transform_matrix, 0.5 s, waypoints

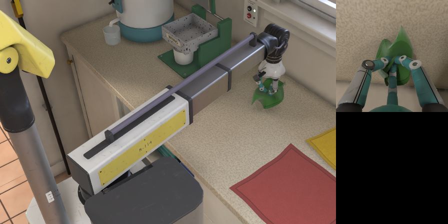R 181 -752 975, 2 0 -100, 93 -36 2, 5, tips 0 -10 147, 9 7 147, -8 7 147. Camera -737 270 2114, 63 -39 -67, -57 -82 -6
matrix: 0.359 0.933 0.016 0.181 0.933 -0.359 -0.004 -0.752 0.002 0.016 -1.000 0.975; gripper: 0.005; thumb: 0.000 -0.010 0.147; index: 0.009 0.007 0.147; middle: -0.008 0.007 0.147

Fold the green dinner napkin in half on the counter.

matrix: 0.359 0.933 0.016 0.181 0.933 -0.359 -0.004 -0.752 0.002 0.016 -1.000 0.954; gripper: 0.000; thumb: 0.000 -0.004 0.145; index: 0.009 0.005 0.147; middle: -0.009 0.006 0.147
